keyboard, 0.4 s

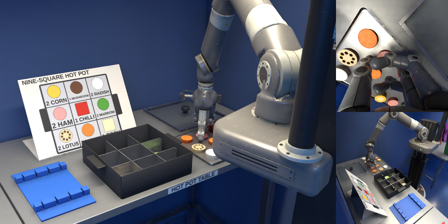R 163 684 1485, 1 100 2, 20 -2 98, 60, tips 0 -63 186, 30 -26 120, 0 20 191, -30 -25 120. Base. Camera 725, 1 38 92, 100 -3 0

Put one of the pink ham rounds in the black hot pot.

> x3 thumb 0 3 1
